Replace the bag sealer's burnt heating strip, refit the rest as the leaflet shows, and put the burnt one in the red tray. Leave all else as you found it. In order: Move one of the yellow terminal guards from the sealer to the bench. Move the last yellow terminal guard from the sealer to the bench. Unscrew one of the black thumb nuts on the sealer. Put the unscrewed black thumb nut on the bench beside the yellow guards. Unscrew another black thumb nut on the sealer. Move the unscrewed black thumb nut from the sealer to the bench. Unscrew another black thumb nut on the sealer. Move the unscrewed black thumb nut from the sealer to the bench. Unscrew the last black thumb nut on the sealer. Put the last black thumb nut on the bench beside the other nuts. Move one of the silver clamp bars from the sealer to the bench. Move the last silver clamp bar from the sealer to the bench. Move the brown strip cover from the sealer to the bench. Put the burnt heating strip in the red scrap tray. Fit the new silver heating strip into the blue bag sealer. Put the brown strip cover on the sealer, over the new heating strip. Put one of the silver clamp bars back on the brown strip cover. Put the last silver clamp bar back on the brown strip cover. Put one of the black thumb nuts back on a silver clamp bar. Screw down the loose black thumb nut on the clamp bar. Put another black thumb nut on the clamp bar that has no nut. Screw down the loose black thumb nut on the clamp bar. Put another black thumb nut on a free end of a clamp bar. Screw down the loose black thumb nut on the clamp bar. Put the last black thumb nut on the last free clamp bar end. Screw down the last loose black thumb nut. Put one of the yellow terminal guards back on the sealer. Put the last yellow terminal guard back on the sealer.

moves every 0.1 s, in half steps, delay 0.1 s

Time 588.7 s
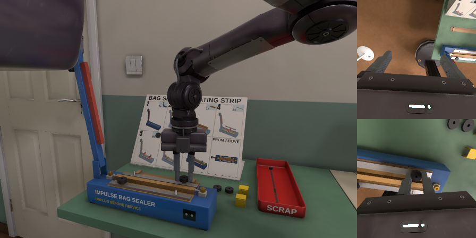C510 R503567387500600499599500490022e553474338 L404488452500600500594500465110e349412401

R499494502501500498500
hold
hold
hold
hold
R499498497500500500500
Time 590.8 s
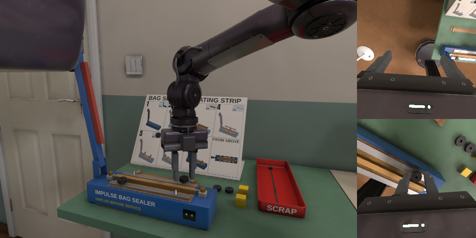C510 R503566388500600499597500524032e553472340 L404488452500600500594500465110e349412401

R499498497500398500500
R499500497502396501500
R501498498502398501500e497484510
R501498498500398500500e497480514
R498500499500398500500e496486513
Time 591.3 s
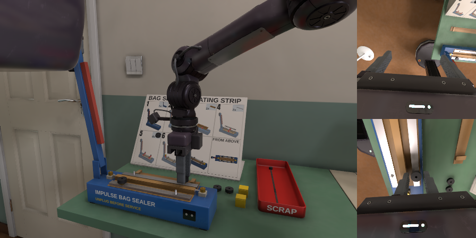C510 R503566388500600500534500594032e553467342 L404488452500600500594500465110e349412401

R498500499500398500500e497486510
R500498500502398501500e497484510
R502500496500396500500e497484510
R501498498500398500500e496484512
R501498498502398501500e497482510
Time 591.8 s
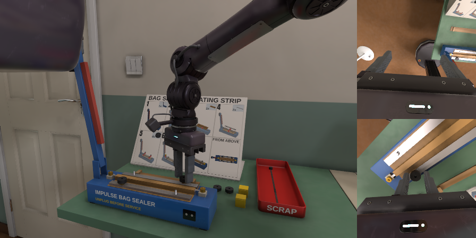C510 R503566388500600500440500580032e552463344 L404489452500600500594500465110e349412401

R499498497502398501500e495484511
R498498499500398500500
R498500499500398500500
R501500498500398500500
R499498497500398500500
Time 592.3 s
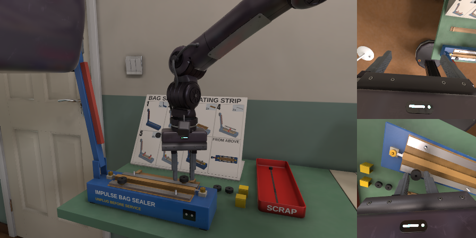C510 R503566388500600500400500494032e551458347 L404488452500600500594500465110e349412401

R499498497502398501500e491474513
R499498497502398501500e496486509 Le506502505
R501498498500398500500e499498502
R501500498500398500500e497498505
R501500498500398500500e498504504 Le506502505
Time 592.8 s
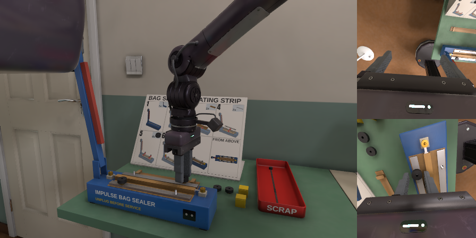C510 R503566388500600500459500409032e550454349 L404488452500600500594500465110e349413401

R498498499500404500500e497500505
R499498497500420500500
R499498497500442500500
R499498497500472500500
R501500498
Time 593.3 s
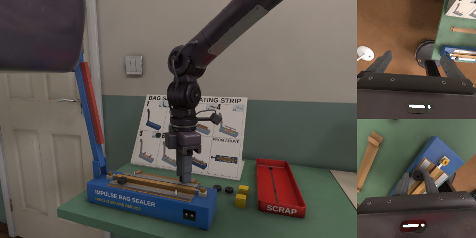C510 R503566388500600500538500408032e550452350 L404488452500600500594500465110e349413401

hold
hold
R499500493
R500502491500500500496
hold
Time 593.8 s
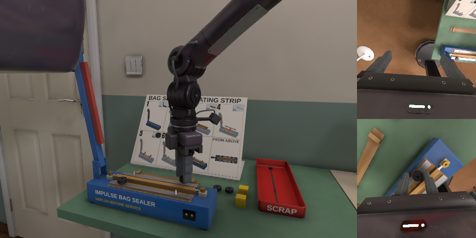C510 R503566388500600500541500409032e550452350 L404488452500600500594500465110e349413401

hold
hold
hold
R499500497500500500496
hold
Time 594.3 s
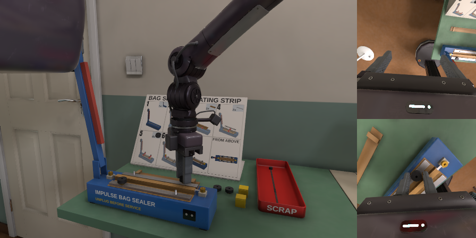C510 R503567387500600499541500409028e550453350 L404488452500600500594500465110e349413401

R499500497500500500496
hold
hold
R499498497500500500506
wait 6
R497498496500526500500
R497498496500556500500
R497498496500580500500
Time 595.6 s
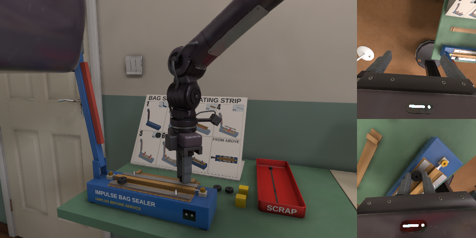C510 R503567387500600500533500406024e550453349 L404488452500600500594500465110e349413401

R497498496500596500500
R497498496500602500500
R497498496500602500500
R498498495500602500500e504516493
R498498495502604501500e502514492
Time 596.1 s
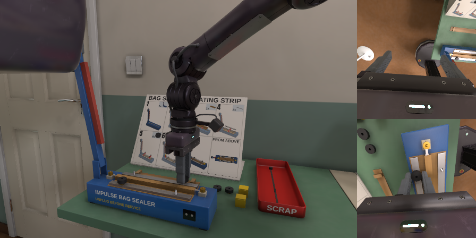C510 R503567387500600500448500414024e552459346 L404488452500600500594500465110e349413401

R498498495500604500500
R498498495500604500500
R498498495500604500500
R496498494499604502500
R496498494499602502500e499514497
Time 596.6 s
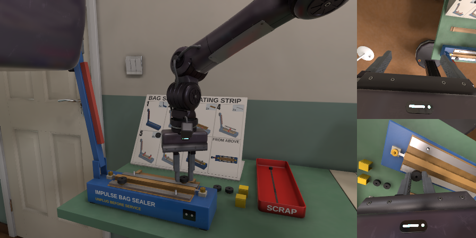C510 R503567387500600501401500487024e553464343 L404488452500600500594500465110e349412401

R496498494500602500500e497512501
R496498496500604500500e498516499
R496498496499604502500e497518496
R496498496499602502500e497516496
R496498496499602502500e497516496
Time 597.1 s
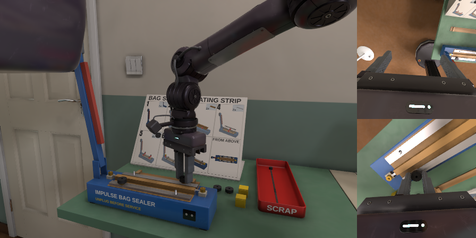C510 R503567387501600501443500582024e553468341 L404488452500600500594500465110e349413401

R496498496499604502500e499516497
R496498496499604502500e497516496
R496498496500604500500e497516496
R495498497500604500500e496514498
R495498497499602502500e497514496
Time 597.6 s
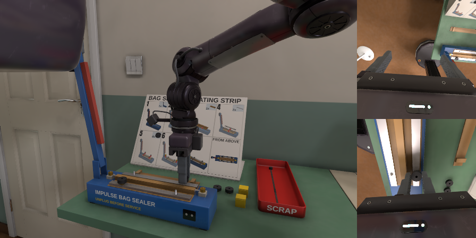C510 R504567387501600500528500596024e553472339 L404488452500600500594500465110e349412401

R495498497501604503500e498500504
R495498497502604501500e500496504
R495498497500600500500e497506501
R495498497499586502500e497506501
R495498497499566502500e499492506
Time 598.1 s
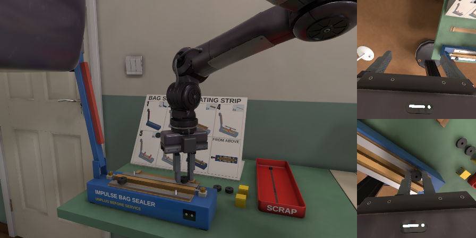C510 R504567387501600500595499530024e553473339 L404488452500600500594500465110e349412401

R496498498500536500500e500488509
R496498498500512500500
hold
hold
R496498498502500501514
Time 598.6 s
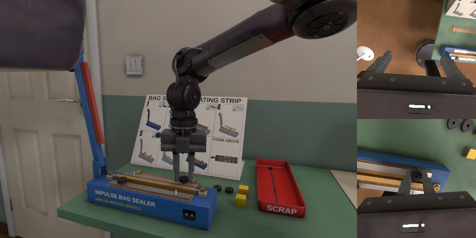C510 R503567387501600500599499490024e553472340 L404488452500600500594500465110e349412401

R496498498502500501508
hold
hold
hold
R499498497500500500496
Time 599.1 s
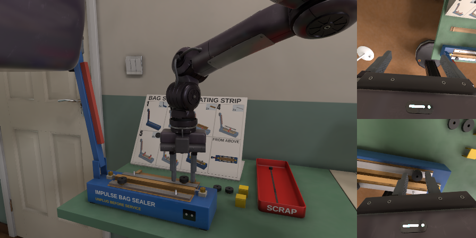C510 R503567387500600500599500490038e553472339 L404488452500600500594500465110e349412401

R501498498500496500500
R501498498500474500500
R501500498500448500500
R499500497500422500500
R499498497500406500500e498484513
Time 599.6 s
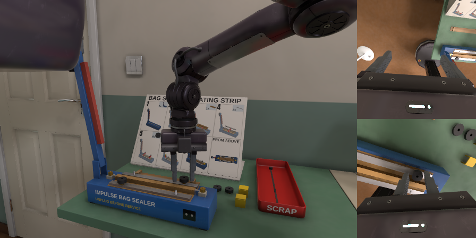C510 R503567387500600500599500510034e553471340 L404488452500600500594500465110e349412401

R501498498500400500500e497482514
R501498498500396500503e498484513
R500498500500396500500e496486512
R501498498500398500500e496486512
R499500497500398500500e496486512
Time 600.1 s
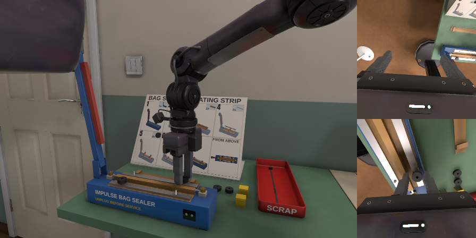C510 R503567387500600500557500582034e553467342 L404488452500600500594500465110e349413401

R499500497500398500496e497486510
R501498498500398500500e497484510
R500500500500398500500e496484512
R498498499500398500500e496484512
R500498500502398501500e498482508
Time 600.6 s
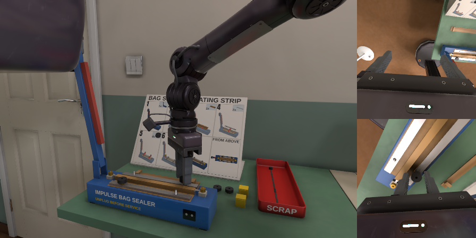C510 R503567387500600500454500589033e552463345 L404488452500600500594500465110e349413401

R499500497502398501500e495482511
R499498497500398500500
R501498498500398500500
R501500498500398500500
R499498497500398500500
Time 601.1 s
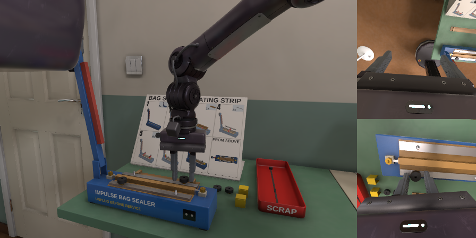C510 R503567387500600500400500510033e551457347 L404488452500600500594500465110e349412401

R499498497500398500500
R499498497500398500500e497494505
R499498497500398500500
R501500498500398500500e499500502
R501500498500396500500e499500502
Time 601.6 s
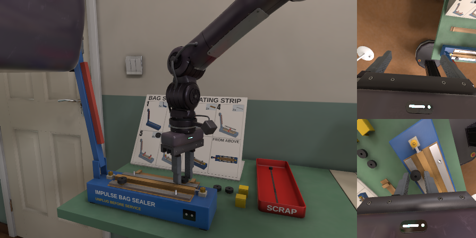C510 R503567387500600500437500422033e550454349 L404488452500600500594500465110e349413401

R501500498500398500500e499500502
R501498498500400500500e500502500
R499498497500416500500
R499498497500436500500
R498500499500464500500
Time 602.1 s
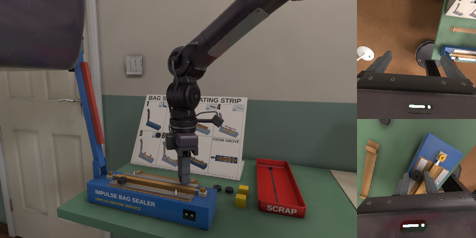C510 R503567387500600500525500403033e550454349 L404488452500600500594500465110e349412401

R499500497500488500500
hold
R501498498
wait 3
R501500498
hold
hold
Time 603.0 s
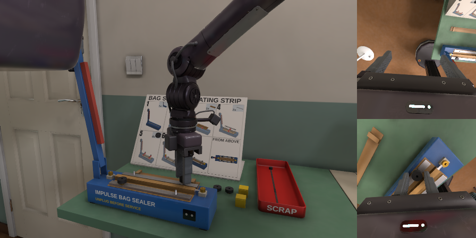C510 R503567387500600500541500409033e550453350 L404488452500600500594500465110e349412401

hold
R501498498
R504498497500500500496
hold
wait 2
R499498497500500500496
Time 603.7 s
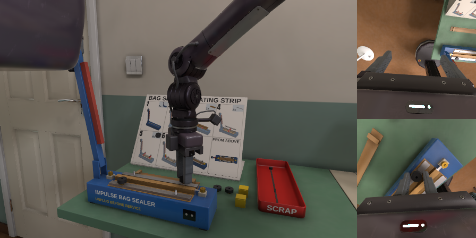C510 R503567387500600500541500409029e550453349 L404488452500600500594500465110e349412401

hold
R498498499500500500496
hold
R498500499502500501496
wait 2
R499500497500526500500
R499500497500556500500
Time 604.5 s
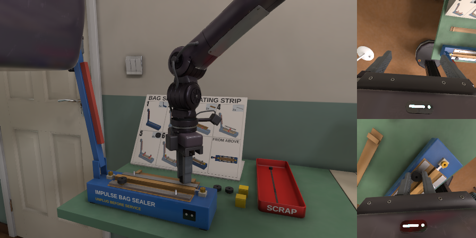C510 R503567387500600500541500409024e550453349 L404488452500600500594500465110e349412401

R499500497500578500500
R498500499500594500500
R498500499502602501500
R498498499502602501500e504514493
R498498499500602500500
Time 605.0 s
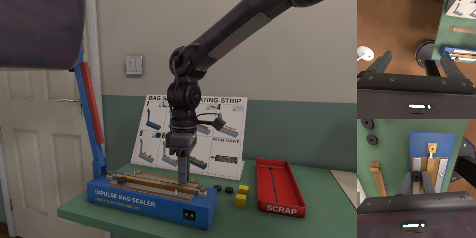C510 R503567387500600500465500406024e551458346 L404488452500600500594500465110e349412401

R498498499500602500500
R500498500502604501500
R500498500502604501500
R500498500500602500500
R500498500500602500500e499514497
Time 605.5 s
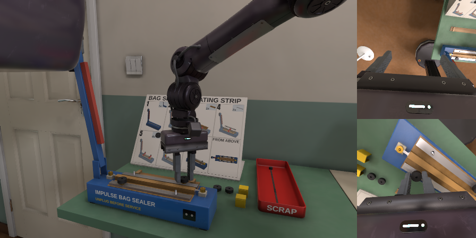C510 R503567387500600500403500478024e553463343 L404488452500600500594500465110e349412401

R500498500500602500500e499512497
R500498500501602498500e500514496
R500498500501602498500e500514496
R500498500500604500500e500514496
R500498500500604500500e500516496
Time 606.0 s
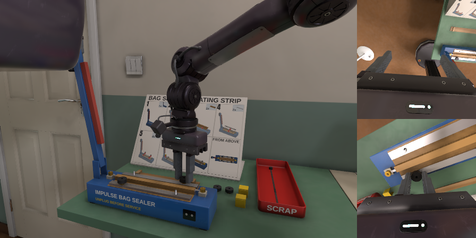C510 R503567387500600500421500562024e553467342 L404488452500600500594500465110e349412401

R500498500501602498500e500516496
R501498498501602498500e497514496
R501498498500602500500e497512496
R501498498500602500500
R501498498501602498500
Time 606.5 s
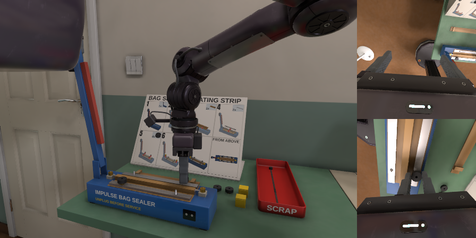C510 R503567387500600500519500598024e553471340 L404488452500600500594500465110e349412401

R501498498500602500500e497508501
R501498498500602500500e499494506
R501498498500602500500e498498504
R501498498500600500500e498508499
R501498498500586500500e498500504
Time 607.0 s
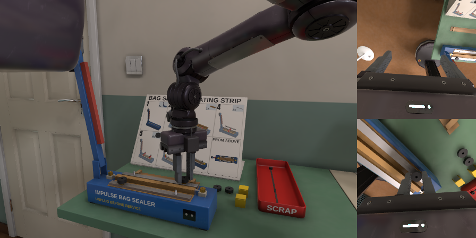C510 R503567387500600500592500538024e553473339 L404488452500600500594500465110e349412401

R501498498500566500500e498490508
R501498498500536500500e499492506
hold
hold
hold
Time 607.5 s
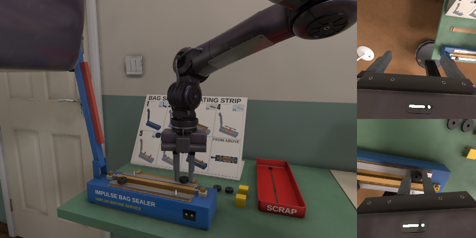C510 R503567387500600499599500489024e553472339 L404488452500600500594500465110e349413401

R501498498500500500514
R501498498500500500508
hold
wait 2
R499500497500500500496
hold
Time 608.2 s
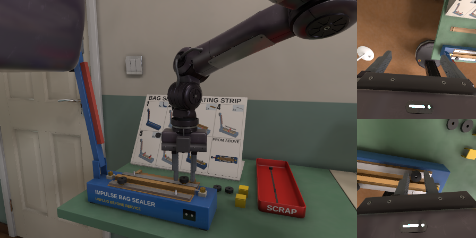C510 R504567387500600499599500489032e553472339 L404488452500600500594500465110e349413401

hold
R499498497500484500500
R499498497500460500500
R499498497502434501500
R498500499502412501500
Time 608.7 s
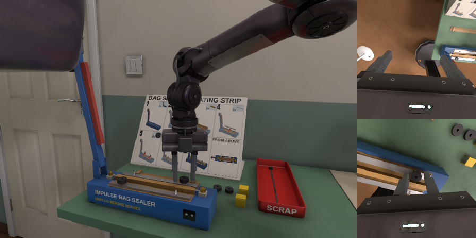C510 R504567387500600499600500504034e553472340 L404488452500600500594500465110e349413401

R499500497500402500500e497484514
R499498497500398500503e497480514
R501498498501398498500e498484513
R498500499500398500500e496486512
R499498497500396500496e497486510
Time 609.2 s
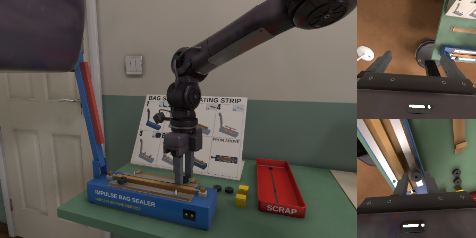C510 R503567387501600500549500587037e553468342 L404489452500600500594500465110e349413401

R499498497500398500500e496484512
R499500497500398500500e497486510
R501498498502398501500e498484508
R501500498502398501500e497484510
R501498498500398500500e497484510
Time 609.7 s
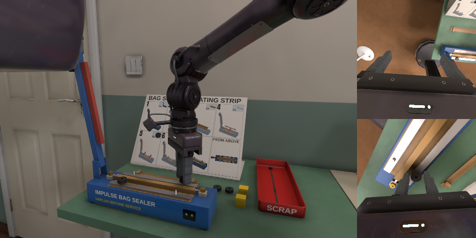C510 R503567387500600500454500589032e552463344 L404489452500600500594500465110e349413401

R501498498500398500500e494482513
R499500497500398500500
R498500499500398500500
R501498498500396500500
R499498497502398501500
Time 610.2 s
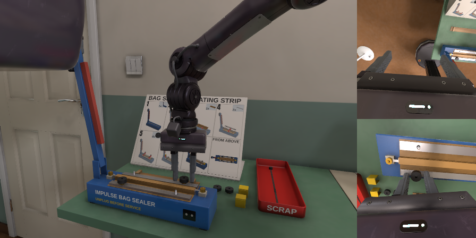C510 R503567388500600500400500510032e551458347 L404488452500600500594500465110e349412401

R498498499502398501500e493476514
R499500497500398500500e493482514
R499498497500396500500e497498505 Le507500504
R499498497500398500500e499504502 Le507496504
R501500498500398500500e498506499
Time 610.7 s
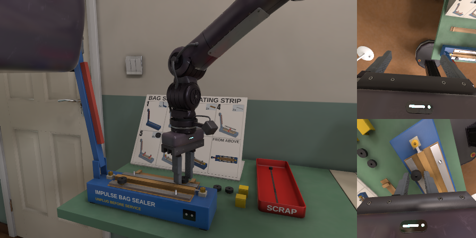C510 R503567387500600500430500428032e550455349 L404488452500600500594500465110e349413401

R501500498500398500500
R501500498500398500500
R499498497500406500500
R499498497500422500500
R499498497500450500500
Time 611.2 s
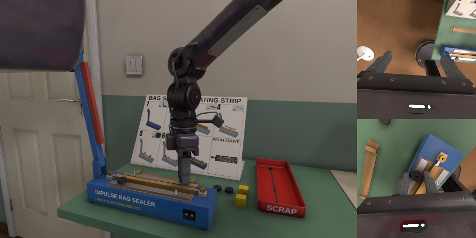C510 R503567387500600500519500402032e549453350 L404488452500600500594500465110e349412401

R499500497500480500500
hold
R501498498500500500500
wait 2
R501500498500500500496
hold
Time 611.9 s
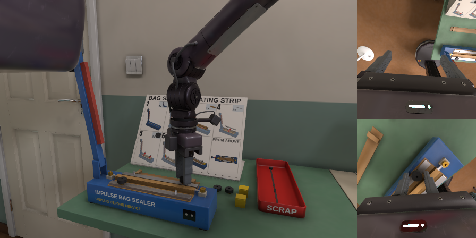C510 R503567387500600499541499409032e549451351 L404488452500600500594500465110e349412401

hold
R499498497500500500496
hold
R498498499502500501496
hold
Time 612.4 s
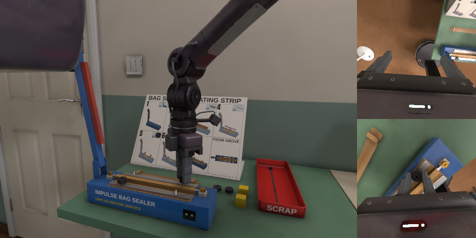C510 R503567387500600499541499409024e549451351 L404488452500600500594500465110e349412401

R498498499500500500496
hold
hold
R498498499500526500500
R498498499500556500500
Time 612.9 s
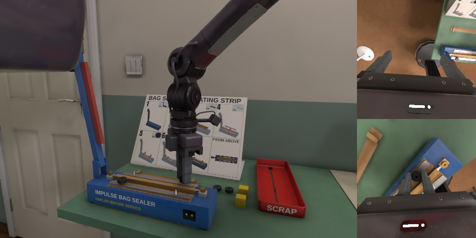C510 R503567387500600499539499408023e549451351 L404488452500600500594500465110e349412401

R498498499500580500500
R498498499500596500500e505516494
R498498499500602500500e503516495
R498498499500602500500
R498498499501602498500
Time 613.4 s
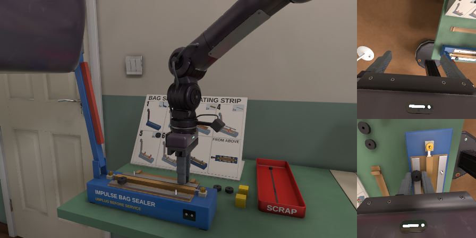C510 R503567387500600499466499406023e551456348 L404488452500600500594500465110e349413401

R498498499501602498500
R498498499502602501500
R498498499502602501500
R498498499500602500500e500514496
R498498499500602500500e499512497
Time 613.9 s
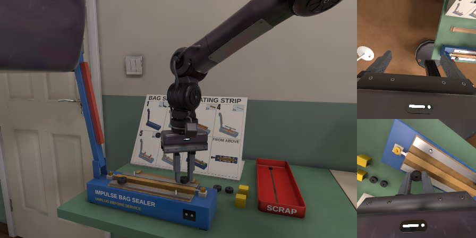C510 R503567387500600500401500486023e552462345 L404488452500600500594500465110e349413401

R496498498500604500500e500516496
R496498498500604500500e501518494
R496498498500602500500e500518496
R496498498500602500500e500518496
R496498498500602500500e499516497
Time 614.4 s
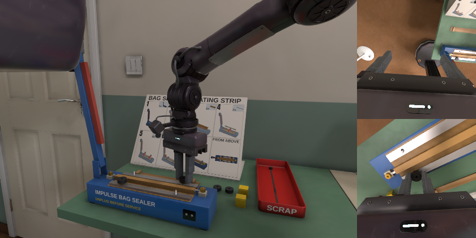C510 R503567387500600500435500576023e553466343 L404488452500600500594500465110e349412401

R496498498500602500500
R496498498500602500500
R496498500500602500500
R496498500500602500500
R496498500500604500500e496512498
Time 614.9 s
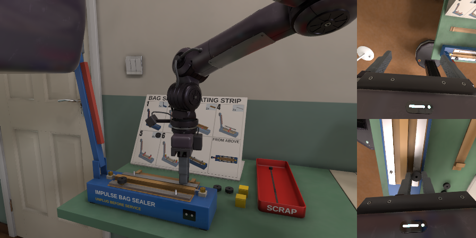C510 R504567387500600500518500598023e553470340 L404488452500600500594500465110e349413401

R496498500500604500500e496510498
R496498500500602500500e496512498
R497498501500602500500e498502504
R497498501502600501500e499496506
R497498501502584501500e499500502
